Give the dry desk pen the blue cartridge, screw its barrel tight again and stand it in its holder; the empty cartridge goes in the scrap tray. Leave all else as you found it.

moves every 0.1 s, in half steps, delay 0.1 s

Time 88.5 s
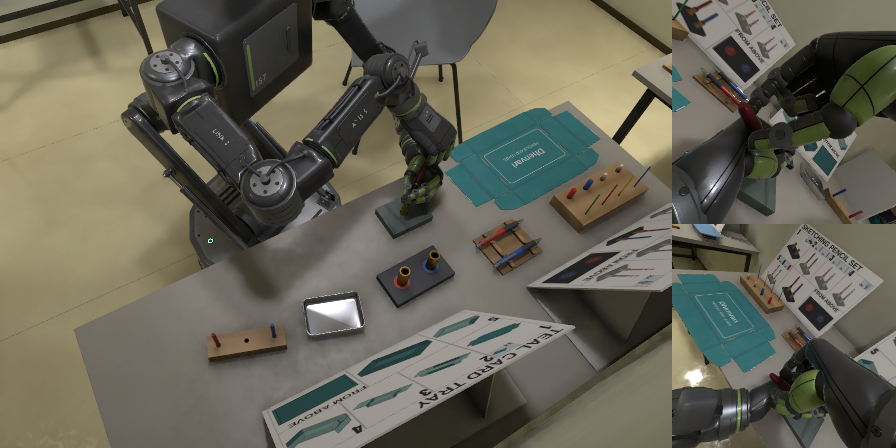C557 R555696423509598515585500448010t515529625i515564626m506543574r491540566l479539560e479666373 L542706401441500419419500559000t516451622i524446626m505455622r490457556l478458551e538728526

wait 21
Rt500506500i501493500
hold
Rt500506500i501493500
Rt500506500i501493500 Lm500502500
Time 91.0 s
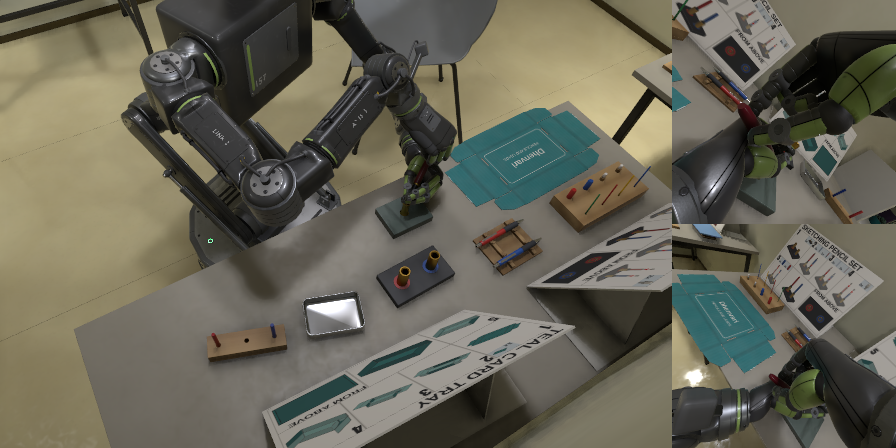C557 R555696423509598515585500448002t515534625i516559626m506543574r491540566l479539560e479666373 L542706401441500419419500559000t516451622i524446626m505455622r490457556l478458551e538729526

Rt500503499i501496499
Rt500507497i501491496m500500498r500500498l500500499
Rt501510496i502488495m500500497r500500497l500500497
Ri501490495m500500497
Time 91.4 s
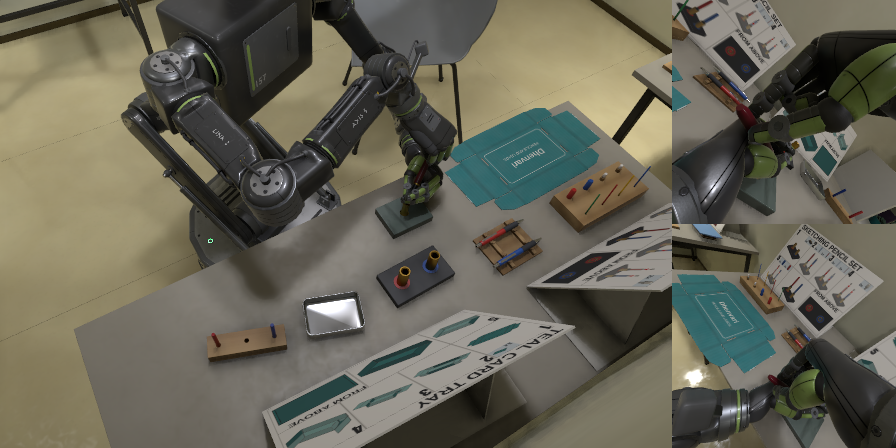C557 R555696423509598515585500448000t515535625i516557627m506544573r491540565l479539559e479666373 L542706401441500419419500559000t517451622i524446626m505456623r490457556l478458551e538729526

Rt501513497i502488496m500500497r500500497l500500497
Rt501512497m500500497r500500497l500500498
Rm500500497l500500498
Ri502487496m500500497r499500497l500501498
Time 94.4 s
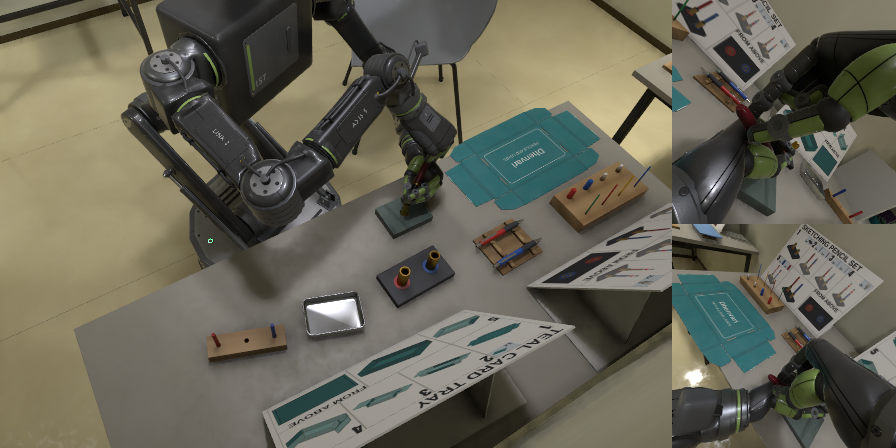C557 R555696423509598515585500448001t515535625i516558627m507545563r489543556l478542551e479666373 L542706401441500419419500559000t517451622i524446626m505456623r490457556l478458551e538729526

Rt500494499i499507499m500500502r500499502l500499501
Rm500499505r500498504l500499502
Rt500499500i499502499m500497506r501496505l501498505 Lt499496498i498507497m500499500
Rt500501500m500499506r500499506l501499503 Ll501500501
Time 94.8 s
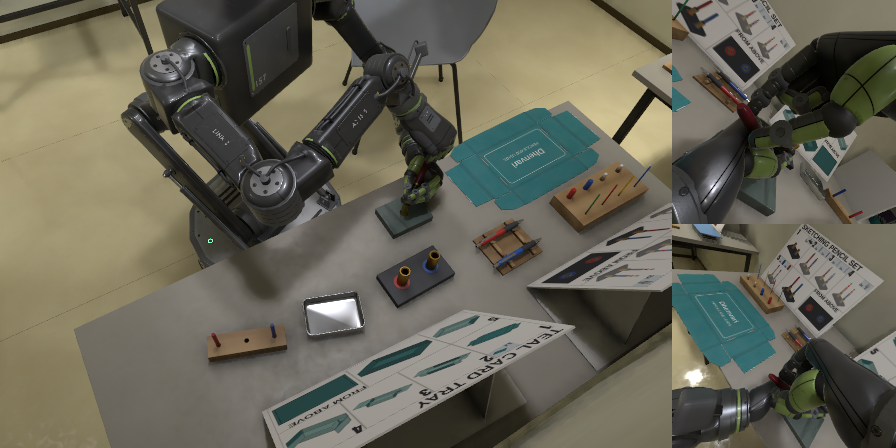C557 R555696423509598515585500448009t515530624i515564626m507545565r490542557l478542552e479666373 L542706401441500419419500559000t517451622i524446626m505456623r490457556l478458551e538729526

Ri500498500r500500504l501498505 Lt500495498r499500501
R500500500m500501504r500500502 Lt500492497i498508497m500500499
R500502500t500501500r500500502 Lr499500500
R499502502r500500502l500500502 Lt500493497r500500499l500500499
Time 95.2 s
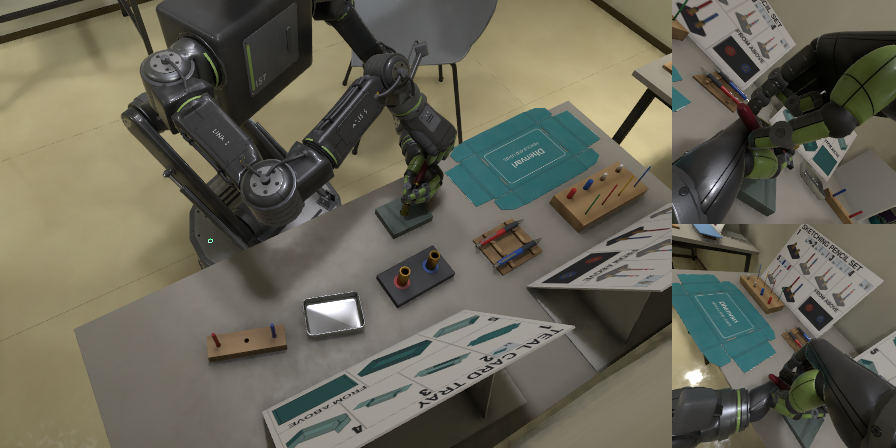C557 R555696423509598515585500448007t515531624i515563626m507543571r490541563l479539558e479666373 L542706401441500419419500559000t517451622i524446626m505455623r490457557l478458552e538729526

R499502502m499500502r500500502 Lm500501500
Rr500500502
hold
hold
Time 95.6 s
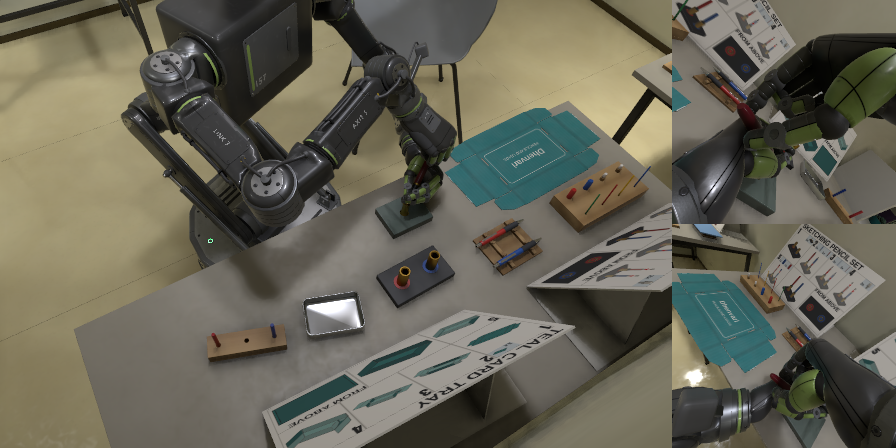C557 R555697423509598515585500448006t515531624i515562626m506543574r490540566l478539559e479667373 L542706401441500419419500559000t517451622i525446626m505455623r490457556l478458551e538729526

Rt500505500i501494500
hold
Rt500505500i501493500
Rt500502499i500497499
Rt501506498i501493497m500500499r500500499l501500499
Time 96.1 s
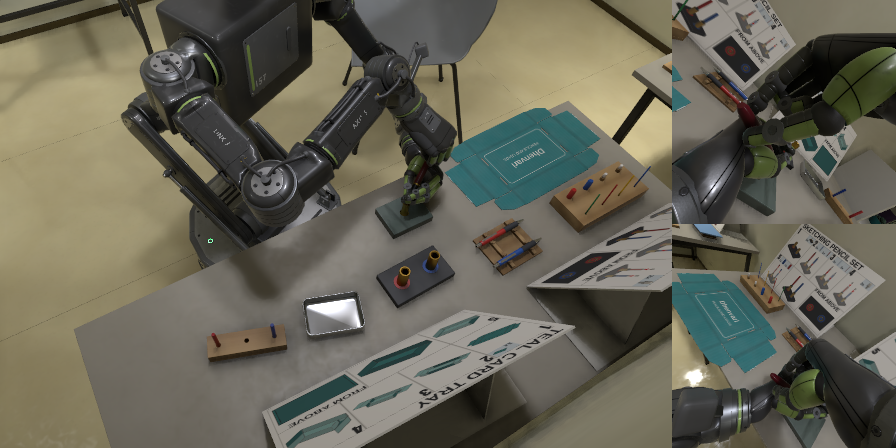C557 R555697423509598515585500448001t515534625i516558626m506543574r490540566l478539560e479667373 L542706401441500419419500559000t517451622i525446626m505455623r490457556l478458551e538729526

Rt501509497i502490496m501500497r500500497l501500497
hold
Rt501509497m500500497r500500497l501500497
Rm500500497r500500497l501500498
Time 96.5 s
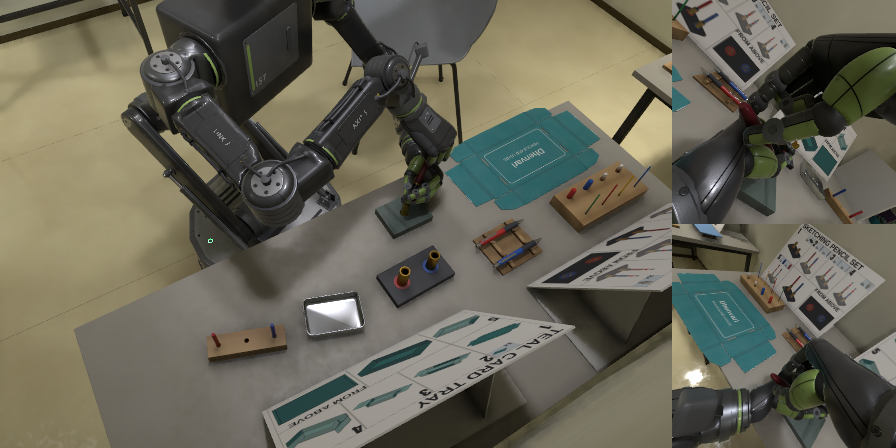C557 R555697423509598515585500448000t515535624i517557625m506544572r490540564l479539557e479667373 L542706401441500419419500559000t517451622i525446626m505455623r490457556l478458551e538729526

Ri501491497m500500497l500500498
Rm500500497r500500497l500500498
Rt501509498m500500497l500500498
Rm500500497r500501497l500501498
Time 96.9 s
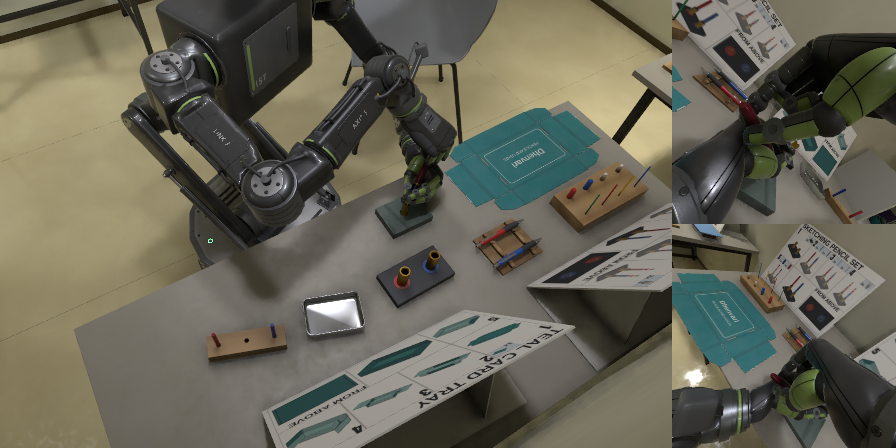C557 R555697423509598515585500448000t515535624i516557625m506544568r490540561l479539555e479667373 L542706401441500419419500559000t517451622i525446626m505455623r490457556l478458551e538729526

hold
Rm500500497r500501498l500501498
Lt500496498i498507497m500499500l500500501
Lt499508501i500497499m501488502r500501504
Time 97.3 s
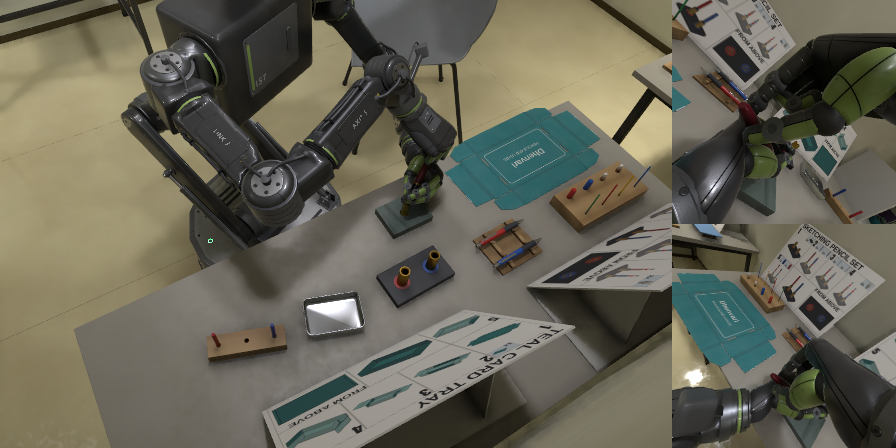C557 R555697423509598515585500448000t515535624i516557626m506544565r490541558l479540552e479667373 L542706401441500419419500559000t517451622i525446626m505455623r490457556l478458551e538729526

Rt501509497m500501499r500501499l500501499 Lt499522503i500484501m501477504l501502504
Lt499525503i499486500m501474504r500502508l501502507
Lt498525502i499485500m500480502
Rr499501499 Li499492499r500501505
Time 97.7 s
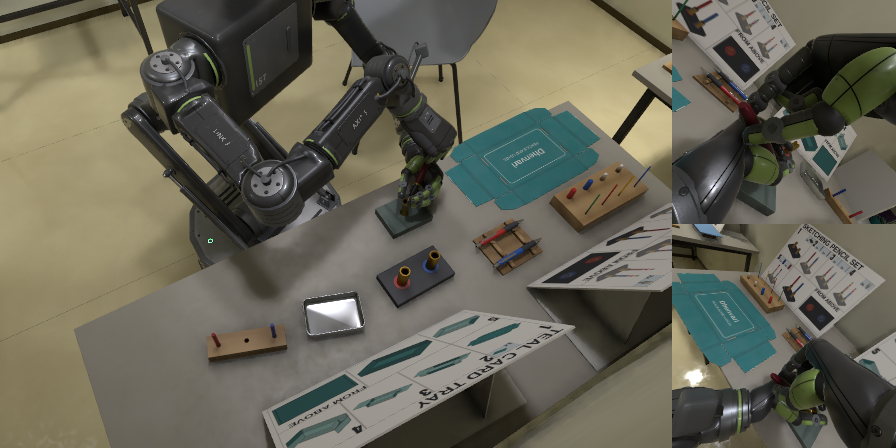C557 R555697423509598515585500448000t515536624i516557626m507545563r490542557l478541551e479667373 L542706401441500419419500559018t516468625i525434626m506435626r490459561l478460555e538729526

Lm500496499l500500502
hold
hold
hold
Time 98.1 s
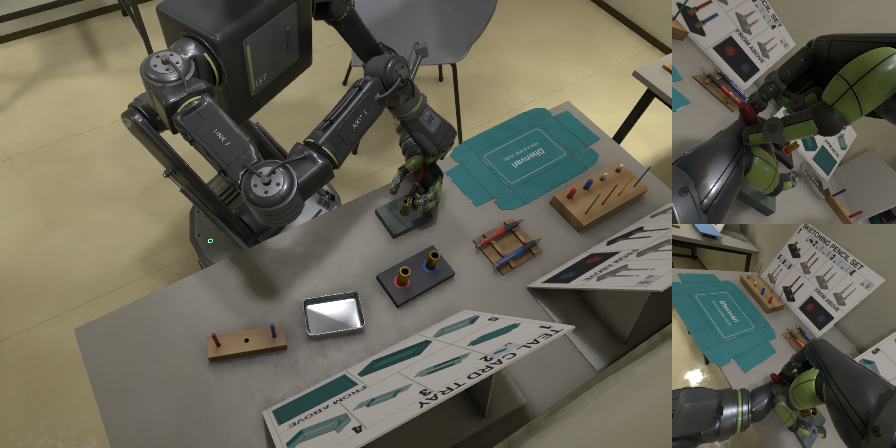C557 R555697423509598515585500448000t515536624i516557626m507545563r490543556l478542551e479667373 L542706401441500419419500559040t515481625i524426625m506425625r490460566l478461559e538729526

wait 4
R498496501
R498492501
R498488501
R499484502
R501482502
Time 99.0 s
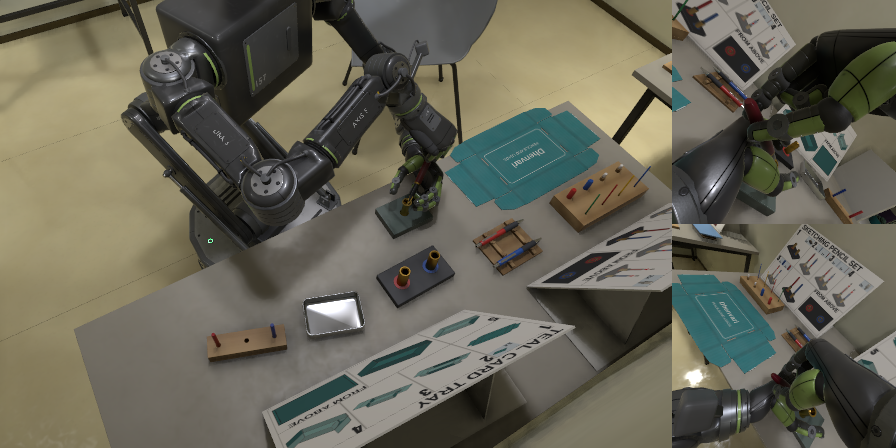C557 R555695423509598515585500448000t515536624i516557626m507545563r490543556l478542551e479666373 L542706401441500419419500559040t515481625i524426625m506425625r490460566l478461559e538729526

R501482502
R501482502
R499482502
R499482502
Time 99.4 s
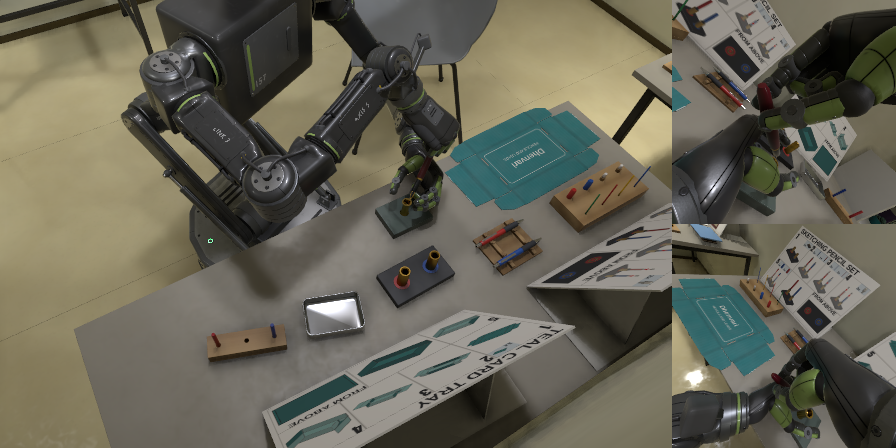C557 R556692423509598515585500448000t515536624i516557626m507545563r490543556l478542551e480664374 L542706401441500419419500559040t515481625i524426625m506425625r490460566l478461559e538729526

R499484504
R501486504
R501486502
R498490501
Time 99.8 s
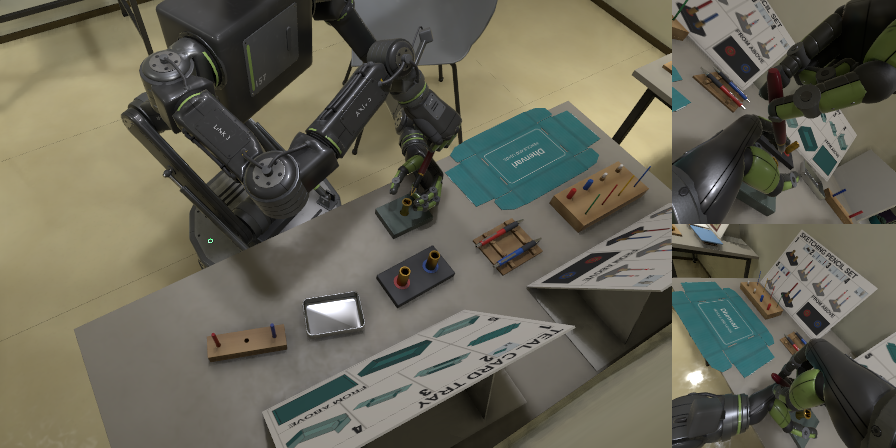C557 R556689424509598515585500448000t515536624i516557626m507545563r490543556l478542551e481663374 L542706401441500419419500559040t515481625i524426625m506425625r490460566l478461559e538729526

R498494501
hold
hold
hold
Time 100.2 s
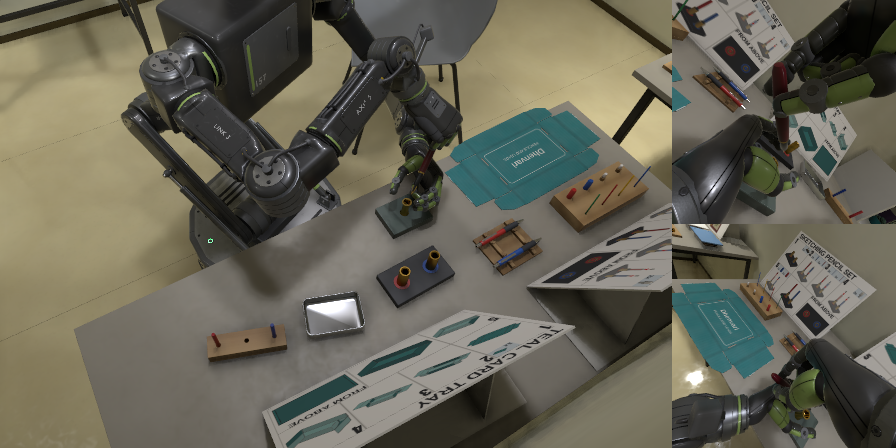C557 R556688424509598515585500448000t515536624i516557626m507545563r490543556l478542551e481662375 L542706401441500419419500559040t515481625i524426625m506425625r490460566l478461559e538729526

R497494497504500499500 L501498504
R497490495507500496500 L502498508
R494486491511500493500 L503496510
R493482489512500492500t502509497 L503496510
R492482488512500492500 L505496511
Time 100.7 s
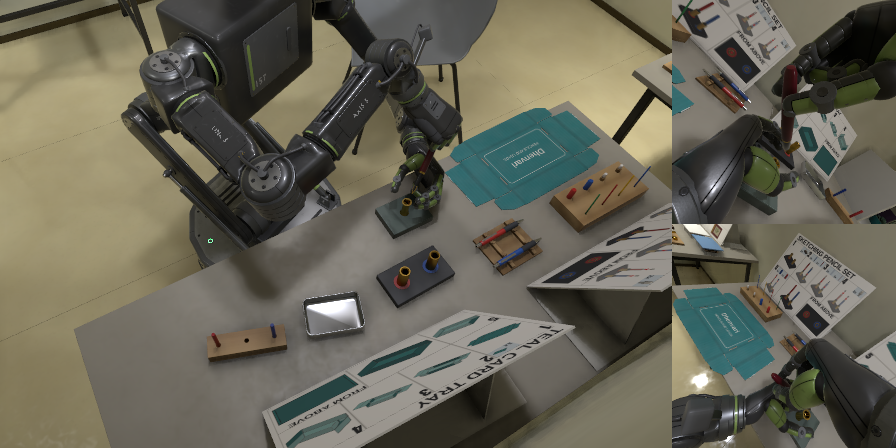C557 R556686423511597520585501448000t515536624i516557626m507545563r490543556l478542551e479663373 L543706403441500419419500559040t515481625i524426625m506425625r490460566l478461559e539728527

R490484486514500492500 L506496513
R488482485516500491500 L506494515
R488480485518500491500 L507492517
R488482485520500490500 L509492516
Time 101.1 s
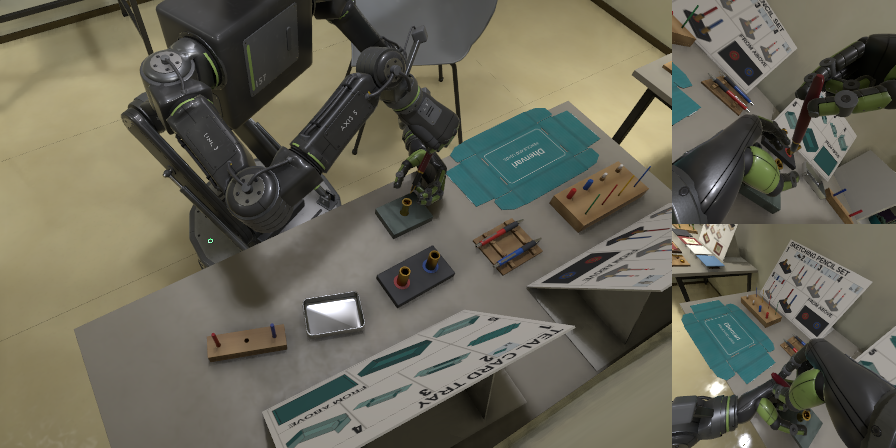C557 R554683420517594530585501448000t516536624i516557626m507545563r490543556l478542551e473666368 L544705405441500419419500559040t515481625i524426625m506425625r490460566l478461559e540726530

R488484485520500490500 L509494516
R487484483520500488500 L509494518
R487486481522500488500 L509494518
R485488477522500488500 L509494518
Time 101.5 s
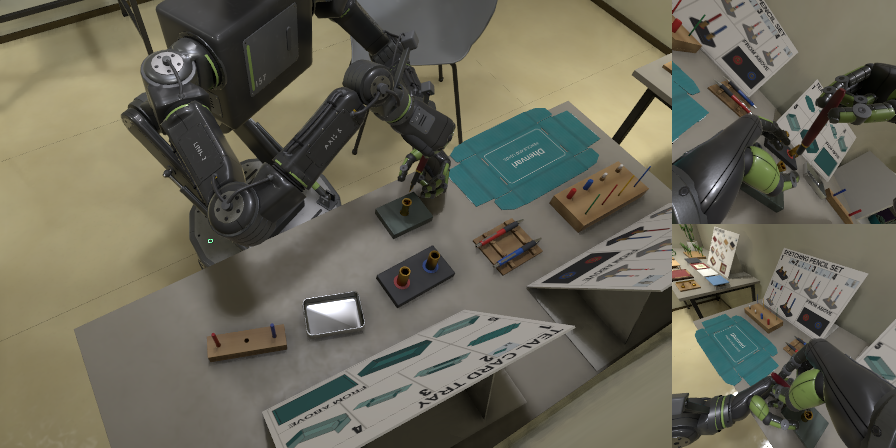C557 R552679417525586544585502448000t516536624i516557626m507545563r490543556l478542551e466671364 L547704409441500419419500559040t515481625i524426625m506425625r490460566l478461559e543724535

R485490475522500490500 L510494520
R485490475522500490500 L508492521
R485492477522498488500 L508492521
R486494479522498488500 L508492521
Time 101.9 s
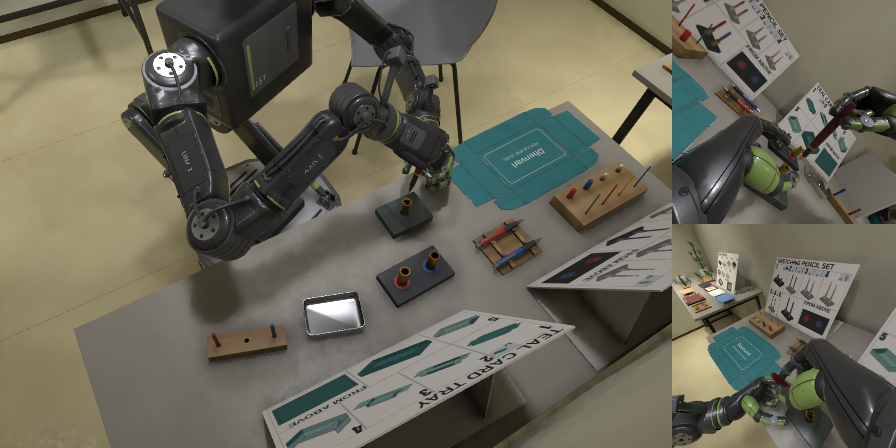C557 R550677412531575558586504448000t516536624i516557626m507545563r490543556l478542551e456677361 L549703413441500419419500559040t515481625i524426625m506425625r490460566l478461559e545720539

R486496479522500488500 L507490519
R486498479520500488500 L507490519
R486500479520500488500 L507492519
R488502478520500490500 L505492517
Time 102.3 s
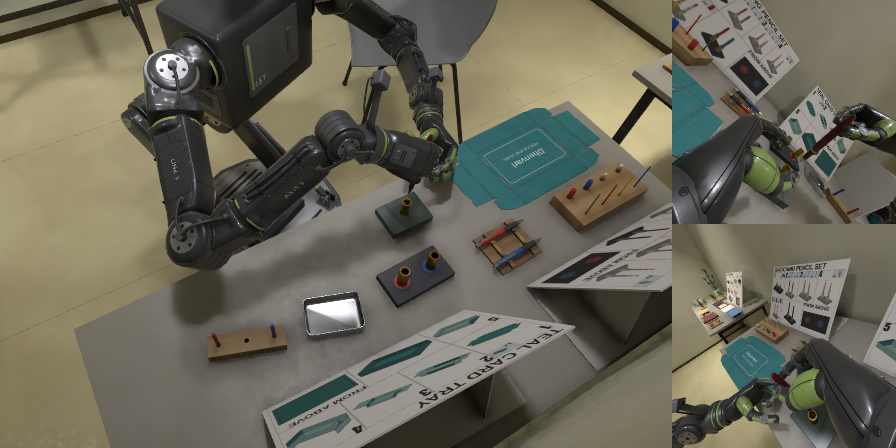C557 R547676408537562569586504450000t516536624i516557626m507545563r490543556l478542551e447684359 L551701417441500419419500559040t515481625i524426625m506425625r490460566l478461559e548716544

R488502480518500491500 L504492515
R489504482516500491500 L504492515
R490506484516500491500 L504492514
R490506484514500492500 L503494512
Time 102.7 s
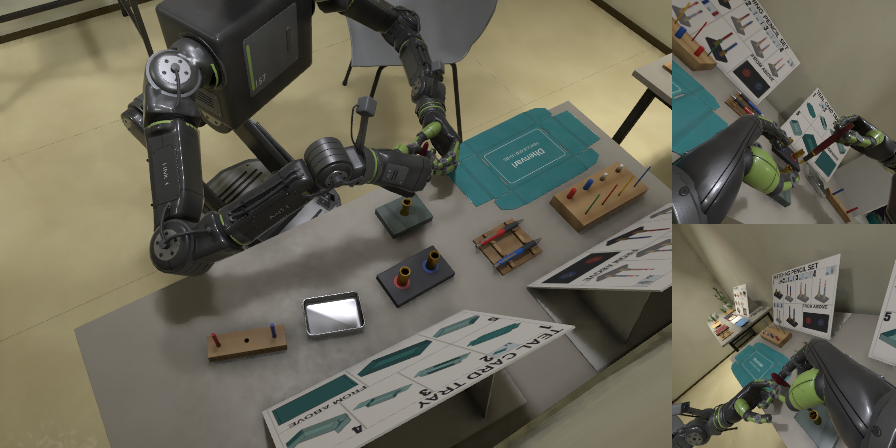C557 R545676403541549577587505450000t516536624i516557626m507545563r490543556l478542551e439689359 L553700421441500419419500559040t515481625i524426625m506425625r490460566l478461559e549712548

R490504486512500492500 L503494510
R492504488511500495500 L503492510e496502507
R493502489509500495500 L503494510
L500496506
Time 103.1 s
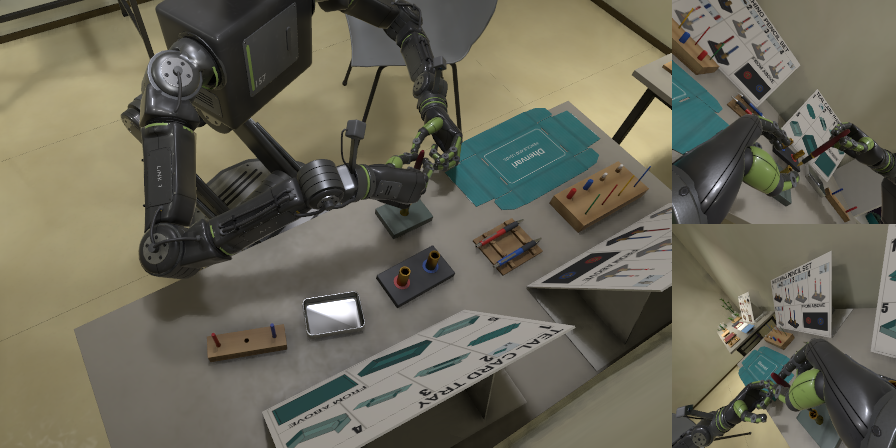C557 R543677400544539581587506451000t516536624i516557626m507545563r490543556l478542551e434693360 L554699423441500419419500559040t515481625i524426625m506425625r490460566l478461559e550710550

hold
hold
hold
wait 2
R499498502
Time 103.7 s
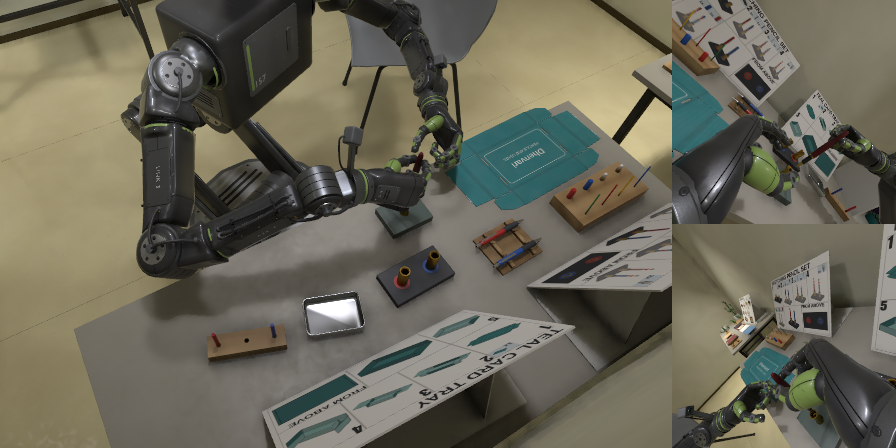C557 R543677399544537582587506451000t516536624i516557626m507545563r490543556l478542551e433693360 L554699424441500419419500559040t515481625i524426625m506425625r490460566l478461559e550710551

R499498504
hold
hold
R498498501
Re495494497
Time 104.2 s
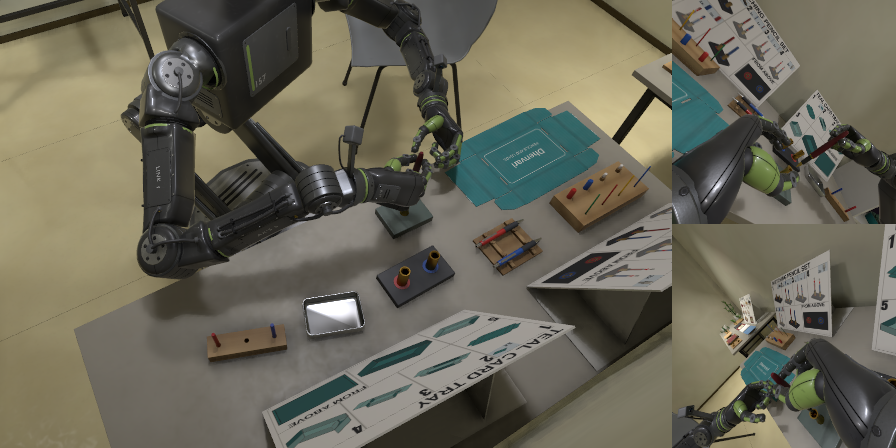C557 R543677400544537582587505451000t516536624i516557626m507545563r490543556l478542551e433693360 L554699424441500419419500559040t515481625i524426625m506425625r490460566l478461559e550710551

R496500501501500498500
R497502503
R497502503501500496500
R495504503500500494500
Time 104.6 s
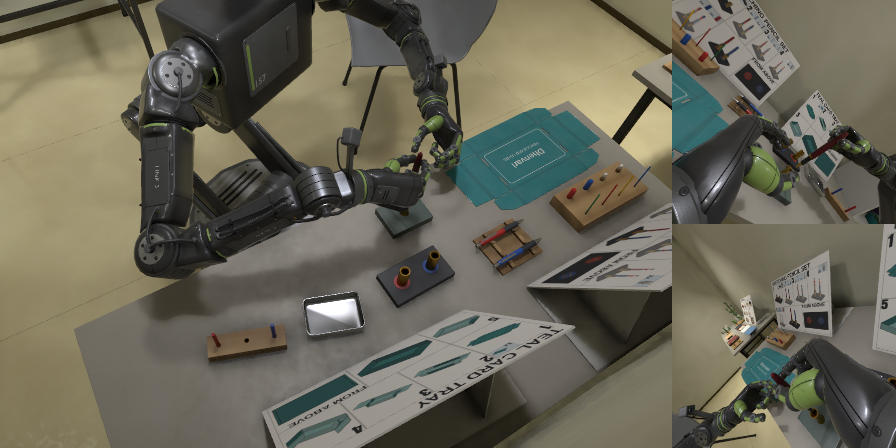C557 R543678400544535582587505451000t516536624i516557626m507545563r490543556l478542551e432693360 L554699424441500419419500559040t515481625i524426625m506425625r490460566l478461559e550710551

R494504502501500496500
R496502501501500498500
R498502501501500498500
R499502502
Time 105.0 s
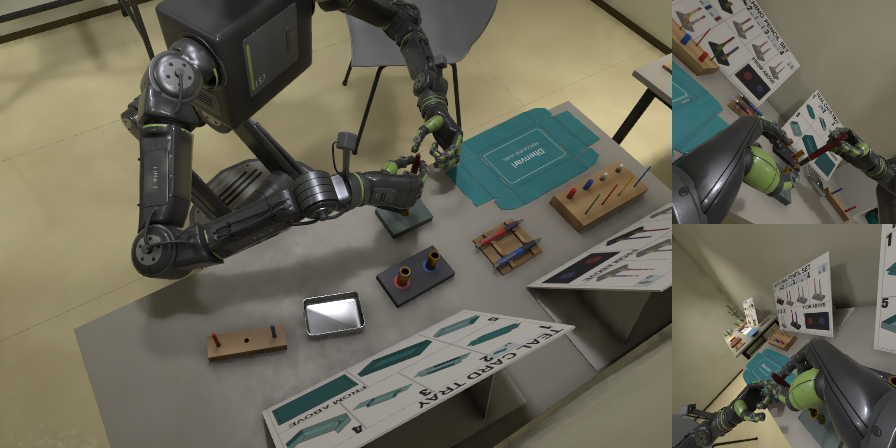C557 R542679400546533583587502451000t516536624i516557626m507545563r490543556l478542551e430695360 L554699424441500419419500559040t515481625i524426625m506425625r490460566l478461559e550710551

R501504502
R501506502
R499508502
R498508501
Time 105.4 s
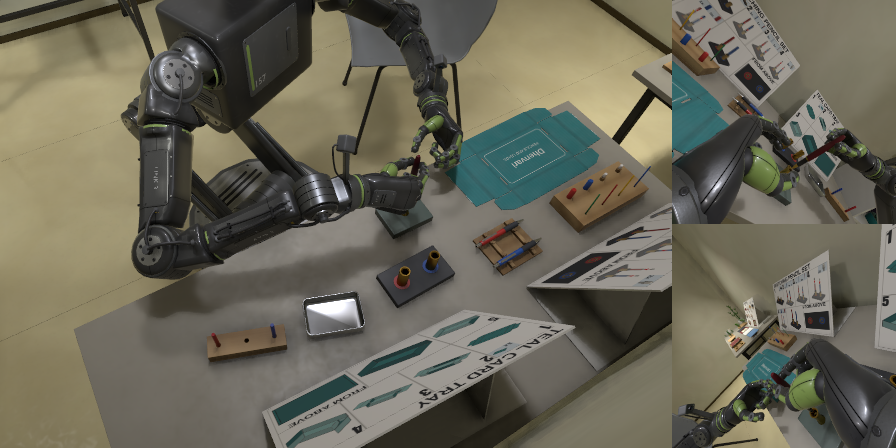C557 R542680400546533583587502451000t516536624i516557626m507545563r490543556l478542551e430696361 L554699424441500419419500559040t515481625i524426625m506425625r490460566l478461559e550710551

R498510501
R498510501
R498510501
R499508502
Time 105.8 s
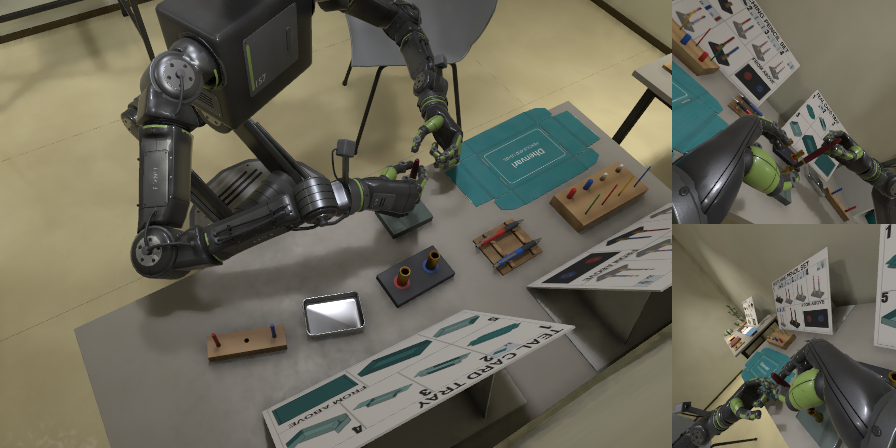C557 R542683400546533583587502451000t516536624i516557626m507545563r490543556l478542551e429697361 L554699424441500419419500559040t515481625i524426625m506425625r490460566l478461559e550710551

R497508503
R497508503
R498508501
R498508501
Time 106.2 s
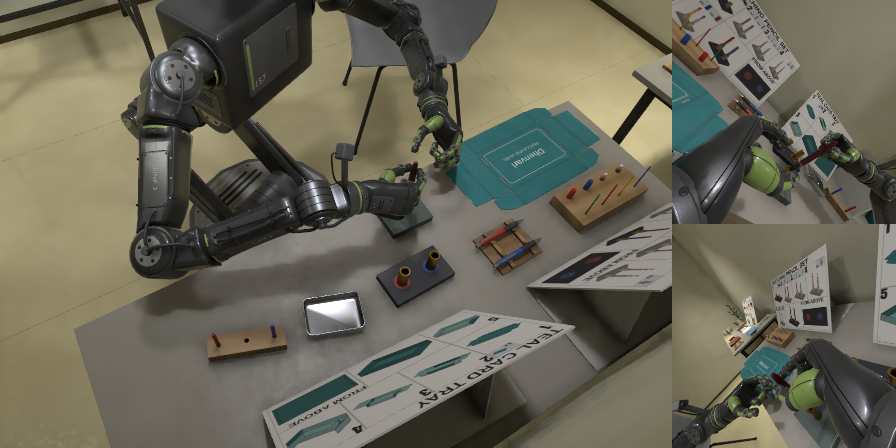C557 R542685400546533583587502451000t516536624i516557626m507545563r490543556l478542551e428698362 L554699424441500419419500559040t515481625i524426625m506425625r490460566l478461559e550710551

R500508500
R500508500
R500508500
R498508501
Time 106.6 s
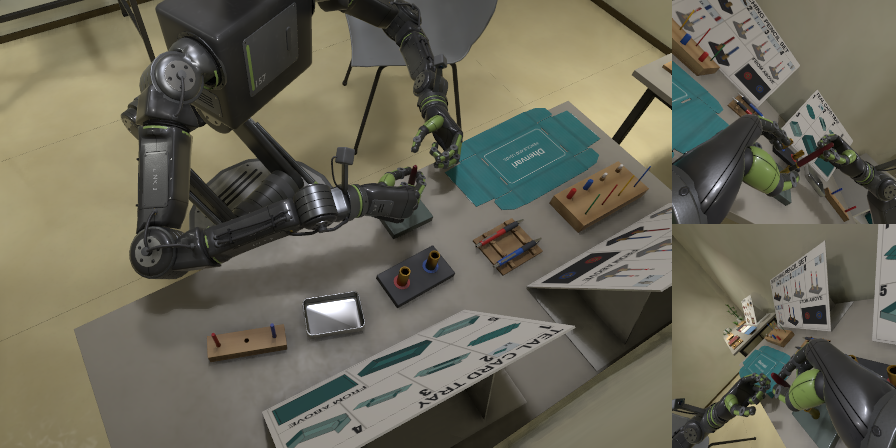C557 R542688400546533583587502451000t516536624i516557626m507545563r490543556l478542551e428699362 L554699424441500419419500559040t515481625i524426625m506425625r490460566l478461559e550710551

R498506501
R498502501
R498500501
hold
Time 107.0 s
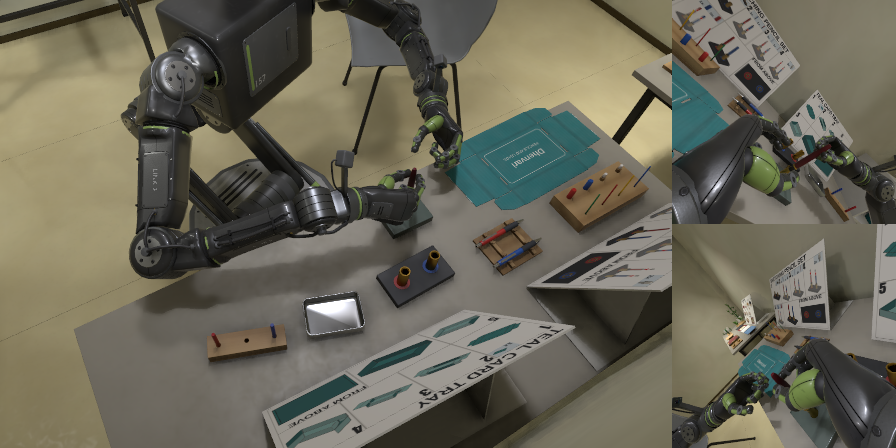C557 R542689400546533583587502451000t516536624i516557626m507545563r490543556l478542551e427699362 L554699424441500419419500559040t515481625i524426625m506425625r490460566l478461559e550710551

hold
Rt501506498i501493498
Rt500502500i500498500
Rt500499500i500501500
Rt500497500i500503500
Rt500495499i499506499m500500501r500500501
Rt500482500i499520499m500501504r500498503l500499501
Rt500482500i499520499m500499504r500498506l500498505
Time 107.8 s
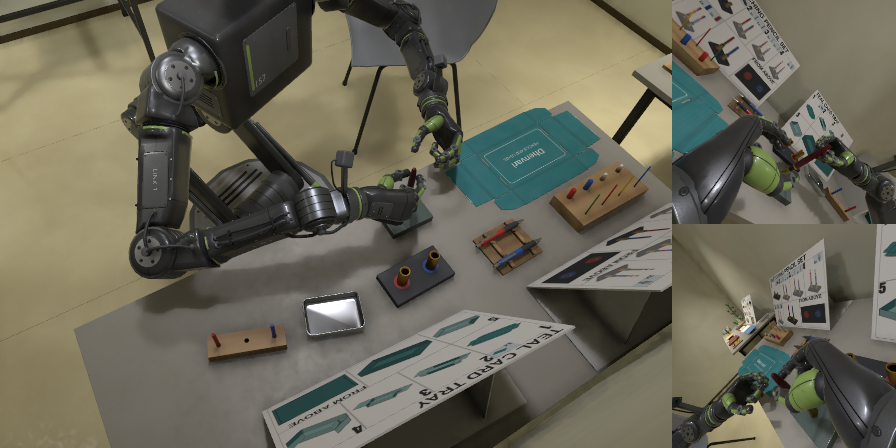C557 R542689400546533583587502451005t515532624i516560626m507545563r490543556l478542551e427699362 L554699424441500419419500559040t515481625i524426625m506425625r490460566l478461559e550710551

Ri500514500m500499507r500499504l500499504
Rm500499507r500500503l501499506
Rr500500502
Rm500500503l501499504
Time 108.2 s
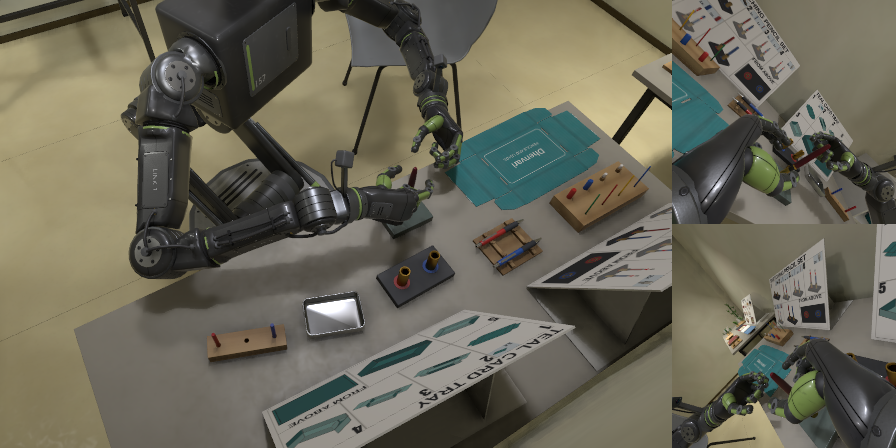C557 R542689400546533583587502451031t515515624i515580625m507544571r490541561l478540556e427699362 L554699424441500419419500559040t515481625i524426625m506425625r490460566l478461559e550710551

Rr500500502l500500502
Rr500500502
Rr500500502
Rr500500502
R501496502m500500501
R501492502
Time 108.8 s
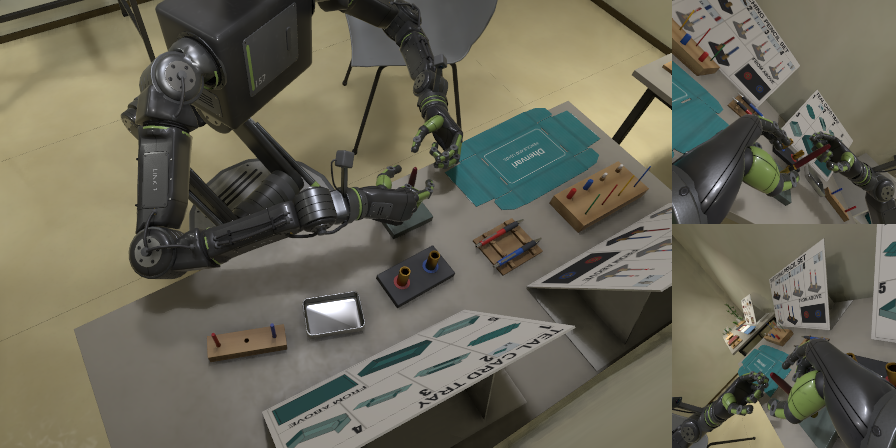C557 R542689400546533583587502451032t515514624i516580625m507544574r490541565l478539559e427699362 L554699424441500419419500559040t515481625i524426625m506425625r490460566l478461559e550710551

R499490502498500501500
R498488501495500503500
R498486501486502508500
R501484502476502513500
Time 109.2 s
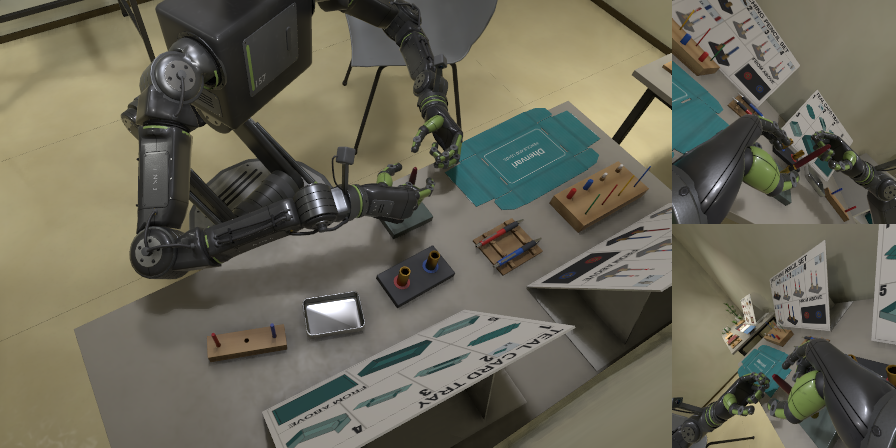C557 R542688400545535582587502451032t515514624i516580625m507544575r490541566l478539559e428698362 L554699424441500419419500559040t515481625i524426625m506425625r490460566l478461559e550710551

R499480504473502516500
R499480504472502518500
R499480502470504519500
R501482502468504519500
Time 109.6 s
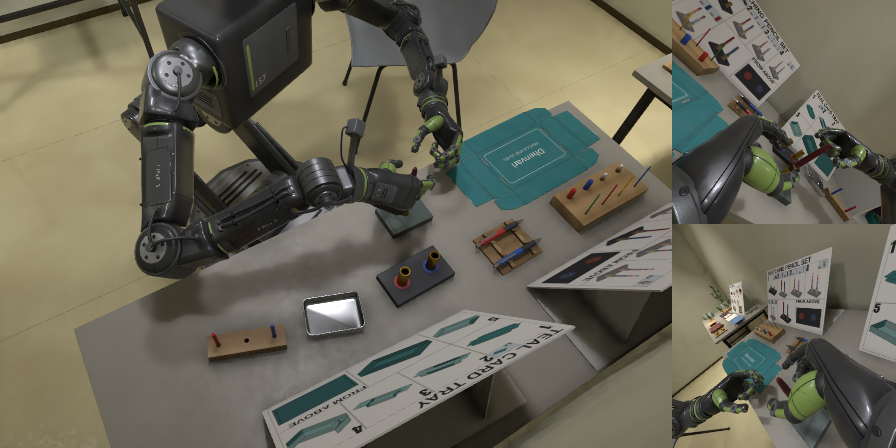C557 R542685400541555573586503449032t515514624i516580625m507544575r490541566l478539559e434691359 L554699424441500419419500559040t515481625i524426625m506425625r490460566l478461559e550710551

R501480504468502519500
R502480506468502521500
R502478506466502522500
R502478508466502520500
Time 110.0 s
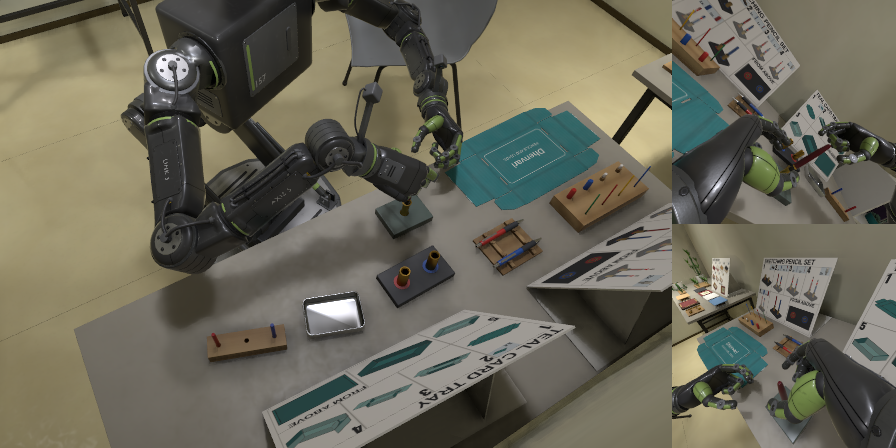C557 R542682400533576556584503446032t515514624i516580625m507544575r490541566l478539559e444681358 L554699424441500419419500559040t515481625i524426625m506425625r490460566l478461559e550710551

R502478508468504519500
R502480508468504519500
R503482505470502519500
R503484505472502518500
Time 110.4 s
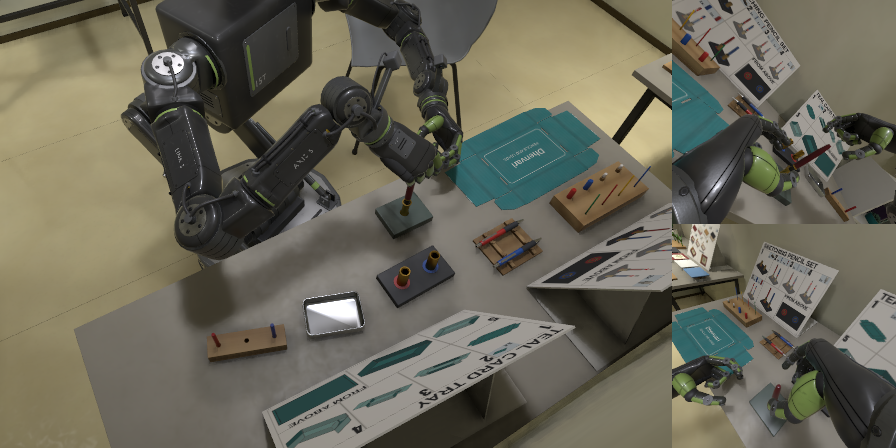C557 R543678401521592534582502444032t515514624i516580625m507544575r490541566l478539559e456670359 L554699424441500419419500559040t515481625i524426625m506425625r490460566l478461559e550710551

R501486504472502518500e540450518
R500486506473502516500
R500486506477502515500
R502488506480502512500
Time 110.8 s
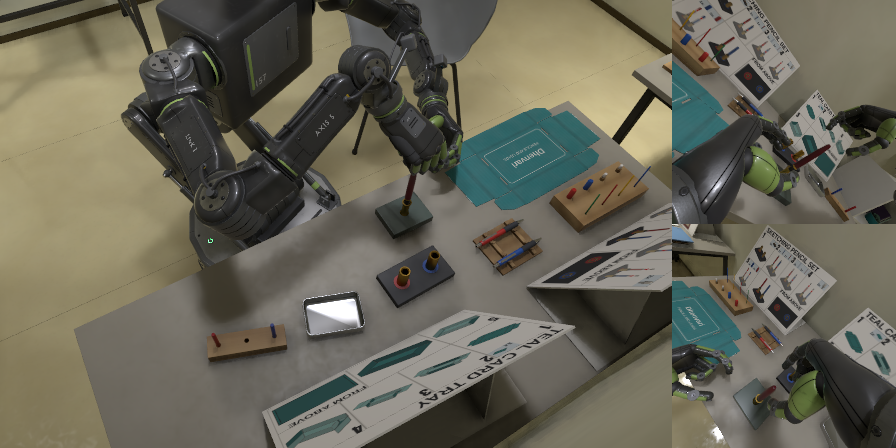C557 R543676401509599514581501442032t515514624i516580625m507544575r490541566l478539559e465660363 L554699424441500419419500559040t515481625i524426625m506425625r490460566l478461559e550710551

R502490506484502510500e521468515
R499492504486500508500 Le498506499
Re506482507
R498498501498500501500
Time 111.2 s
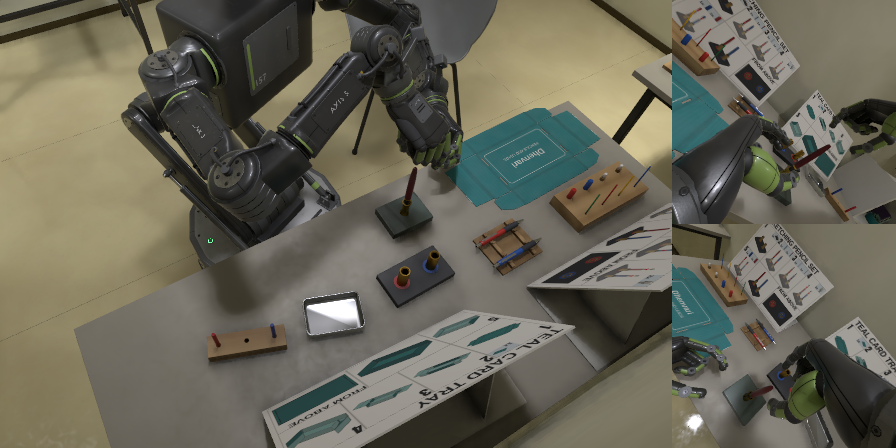C557 R543674401501600500581500441032t515514624i516580625m507544575r490541566l478539559e470653367 L554699424441500419419500559040t515481625i524426625m506425625r490460566l478461559e549710551

hold
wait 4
R498498499
hold
hold
